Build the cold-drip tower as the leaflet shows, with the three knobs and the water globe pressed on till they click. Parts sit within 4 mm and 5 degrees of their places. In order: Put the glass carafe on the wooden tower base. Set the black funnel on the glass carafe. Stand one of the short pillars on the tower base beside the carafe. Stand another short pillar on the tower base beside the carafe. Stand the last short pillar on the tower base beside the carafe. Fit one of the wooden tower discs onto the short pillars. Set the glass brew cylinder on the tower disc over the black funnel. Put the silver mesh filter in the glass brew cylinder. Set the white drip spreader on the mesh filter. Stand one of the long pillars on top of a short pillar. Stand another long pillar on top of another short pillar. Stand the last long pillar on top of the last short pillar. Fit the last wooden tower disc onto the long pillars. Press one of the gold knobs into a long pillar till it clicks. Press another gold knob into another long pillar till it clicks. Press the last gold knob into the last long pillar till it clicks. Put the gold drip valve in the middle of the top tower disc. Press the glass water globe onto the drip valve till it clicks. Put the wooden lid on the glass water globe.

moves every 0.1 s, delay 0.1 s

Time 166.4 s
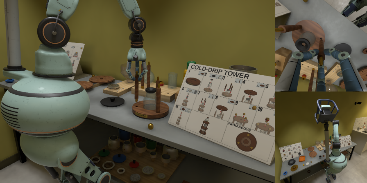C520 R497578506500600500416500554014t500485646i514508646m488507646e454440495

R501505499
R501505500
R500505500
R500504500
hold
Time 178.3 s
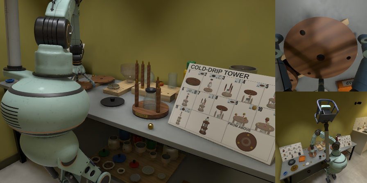C520 R399618592500600500401500513142t500397632i587551634m412551634e409478554

hold
R500502500
R501504501t500506505i495496505m505496505
Rt500502501i498498502m502498502
Rt500506504i490494506m510494506
Rt500512505i481489509m518489509
Rt500517508i474485511m525486511
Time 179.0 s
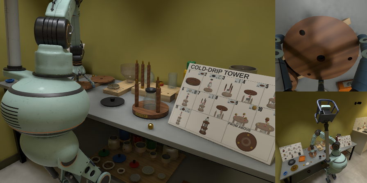C520 R399619593500600500401500513142t500402635i584548636m416548637e409479555

hold
hold
Ri477486510
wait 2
R500499500
R500497500
R500493500
R500490500
R500490500
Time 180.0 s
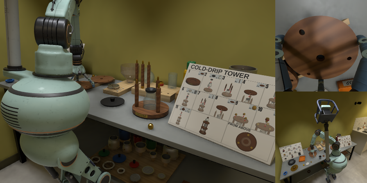C520 R399618593500600500401500513142t500402636i583548637m417547637e409478554

R500491500
R500492500
R500493500
R500494500
R500495500
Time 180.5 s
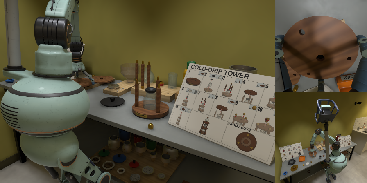C520 R399613593500600500401500513142t500402636i583548637m417547637e410474552

R500497500
hold
R500499500t500516507i478485510
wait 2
R500497500
R500494500
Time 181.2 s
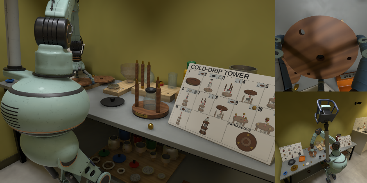C520 R399612593500600500401500513142t500402635i583547637m417547637e410473552

R500490499
R500487499
R500483500
R500479501m522487509
R500476500
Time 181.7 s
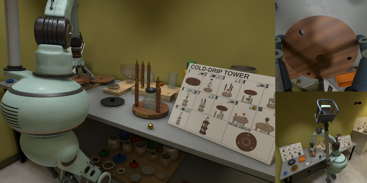C520 R399605593500600500401500513142t500402635i583547637m417547637e410469549

R500473499
R503470497500501500500
R506468495
R513468490499502500500
R521471485499503500500t500517508m520487509
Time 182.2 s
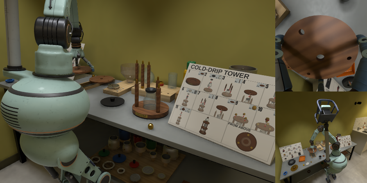C520 R402587590500600500401500515142t500402635i584547637m418547637e413455538

R526479481500503500500
R529486478500503500500
R531492476499504500500
R533494476499505500500
R533494475499505499500
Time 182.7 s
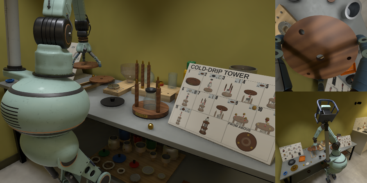C520 R416580579500600500402500521142t500402635i583547637m418546637e419448529

R532494475500504499500
R532495475500504500500
R532495475499505500500
R532495476499505499500
R532494476500505499500
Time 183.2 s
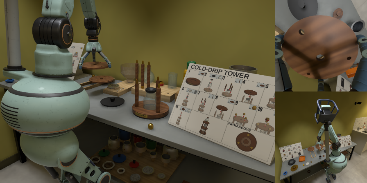C520 R436577565500600500405500531142t500402635i583547637m418546637e428442518

R532494476500505500500
R532495476499505500500
R532495475499506499500
R532494475500505499500t500518508i479486510m519488509
R533494474500505499500
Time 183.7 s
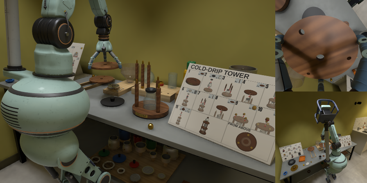C520 R454574551499600500408499540142t500402635i583547637m418546637e434438509

R534494475499505499500
R533495475499505499500
R532496475499504499500
R532495475499504500500
R532494476499504500500
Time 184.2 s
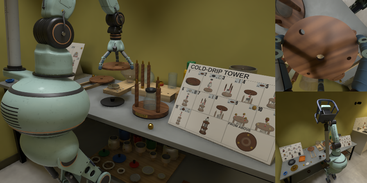C520 R472572538499600500412499548142t500402635i583547637m417547637e439437502

R532495475500503499500
R531497476500503499500
R530497476499503499500
R528498477
R526499479499501500500
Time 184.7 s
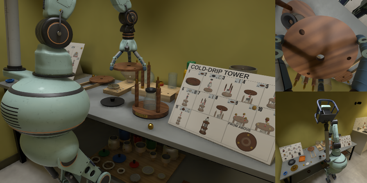C520 R488570525500600500415500552142t500402635i583547637m417547637e444437498

R525499481
R524499482
R523500484500500499500
R521501485
R519502486
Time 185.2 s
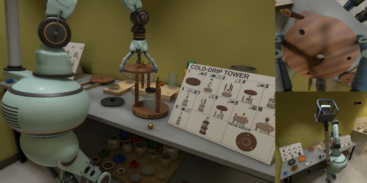C520 R501570515500600500415499553142t500403635i583547637m417547637e451439496

R517502486
R516501488
R515502489
R514503490
R511505491
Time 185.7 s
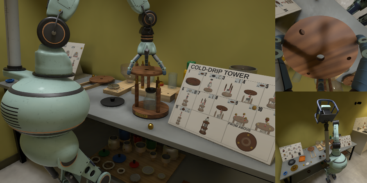C520 R509571509500600500415500553142t500403635i583547637m417547637e456441495

R509506492t500519509i479485510m518487509
R508506494
R506506495
R503506497t500517507i480488509m520487509
R501505499t500520508i474489508m528486509
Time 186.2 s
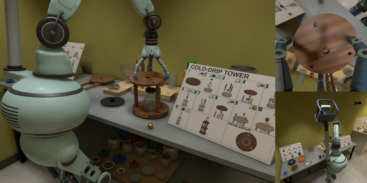C520 R514575506500600500415500553142t500417643i570537644m429538644e461444494

R500506500t500491498i511511496m490509496
R500500500500500500500t500488497i513512495m487511495
Rt500486495i514512493m484512493
Rt500496498i505504497m494504497
Rt500501500m500499500
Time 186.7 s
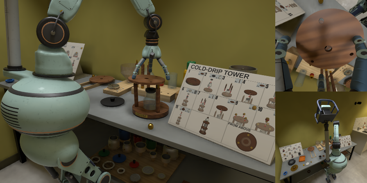C520 R514575505499600500415500552142t500407641i581548640m419548640e461444494

Ri498498501m503498502
hold
Ri499498501
Ri499498501m501499500
hold
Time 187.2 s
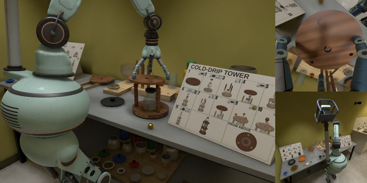C520 R514575506499600500415500553142t500409641i580546641m422546642e461444494

Ri498499501
hold
hold
Ri499499501
hold
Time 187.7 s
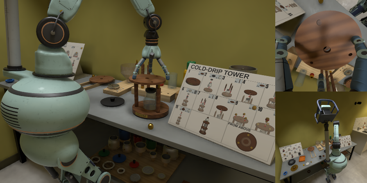C520 R514575506499600500415500553142t500409641i578545642m422545642e461444494

hold
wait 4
Ri499500500
hold
Ri500501500
hold
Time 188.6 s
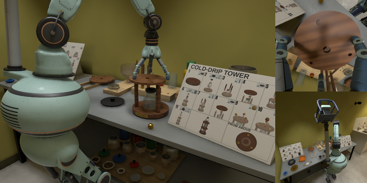C520 R514575506499600500415500553142t500409641i577545642m422545642e461444494

hold
hold
hold
Ri500499500
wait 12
R500501500
hold
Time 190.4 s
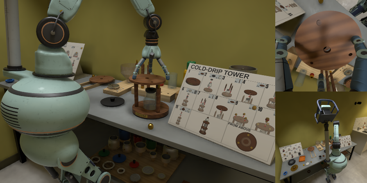C520 R514575506500600500415500553142t500409641i578545642m422545642e461444494

R500501500
R500502500
hold
hold
R500501500
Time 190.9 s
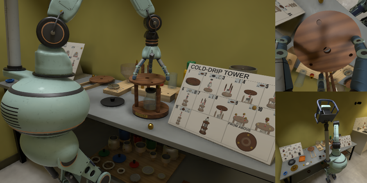C520 R514575506499600500415500553142t500409641i579545642m422545642e462444494

hold
Ri499500500
R501500500
R501500501
R501500501
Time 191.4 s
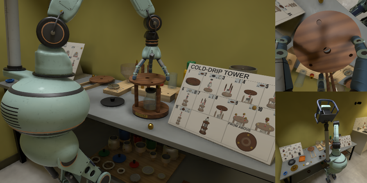C520 R514576506499600500415500553142t500409641i578545641m422545642e462444494

hold
R501501501
hold
R501500501
R502500501i499500501
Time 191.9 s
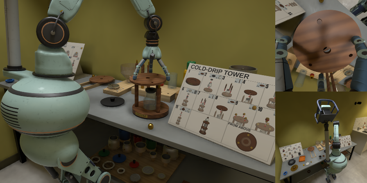C520 R514576506499600500415500553142t500409641i578545641m422545642e462445495

hold
R501500502
R501500502i499499501
R501501501
R502501501
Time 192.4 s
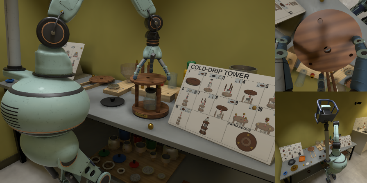C520 R515576507499600500415500553142t500409641i579546641m422545642e463445495

Ri498499501
R501500501
R501500501
R502500501i498499501
hold
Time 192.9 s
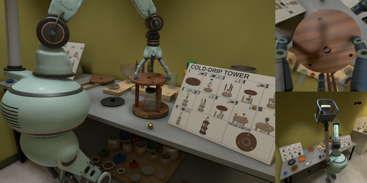C520 R516576507499600500415500553142t500409641i579545642m422545642e463445495

R501500501
R501500501i498499501
hold
hold
Ri499499501
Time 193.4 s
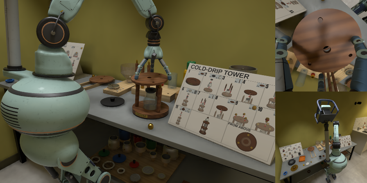C520 R516576508499600500415500553142t500409641i578545642m422545642e463445495

hold
R501499500
hold
R500499500
hold
hold
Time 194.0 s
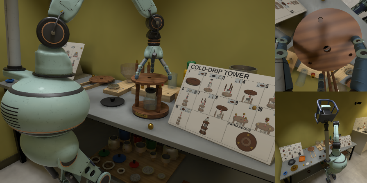C520 R516575508499600500415500553142t500409641i578545642m422545642e463445495

R500499500
hold
R500499500
R500499500i500500499
R500498500
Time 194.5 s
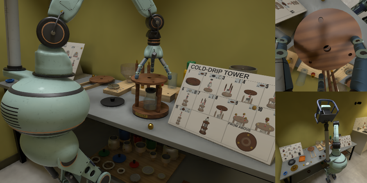C520 R516575508500600500415500553142t500409641i578545642m422545642e463445495

R500498500i501501499
R500497500
R500496500
R500496500
hold
